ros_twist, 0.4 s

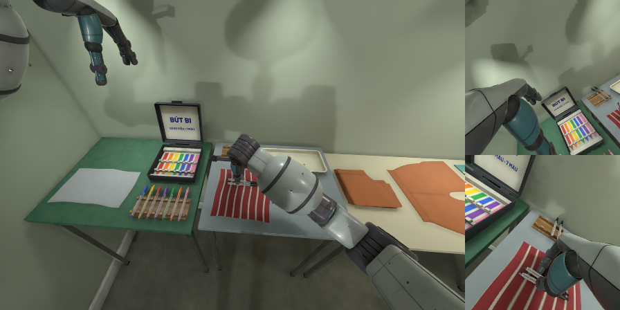R 663 17 28, -18 0 -98, 98 -4 -18, 7, tips 21 42 153, 29 70 155, 6 70 155. L 657 344 482, 0 0 -100, -100 0 0, 119, tips 21 14 152, 30 -130 154, 6 -130 154. Base. Camera 198 6 643, 70 5 -71, 7 -100 0

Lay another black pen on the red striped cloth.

right_twist: {linear: {x: 0.000, y: 0.000, z: 0.000}, angular: {x: 0.00, y: 0.00, z: 0.00}}
right_gripper: {position: 0.014}
right_thumb: {thumb_x: 0.000, thumb_y: -0.006, thumb_z: 0.000}
right_index: {index_x: 0.000, index_y: 0.014, index_z: 0.001}
right_middle: {middle_x: 0.000, middle_y: 0.007, middle_z: 0.000}
left_twist: {linear: {x: 0.000, y: 0.000, z: 0.000}, angular: {x: 0.00, y: 0.00, z: 0.00}}
left_gripper: {position: 0.119}
left_thumb: {thumb_x: 0.000, thumb_y: 0.000, thumb_z: 0.000}
left_index: {index_x: 0.000, index_y: 0.000, index_z: 0.000}
left_middle: {middle_x: 0.000, middle_y: 0.000, middle_z: 0.000}
cmd_vel: {linear: {x: 0.000, y: 0.000}, angular: {z: 0.000}}
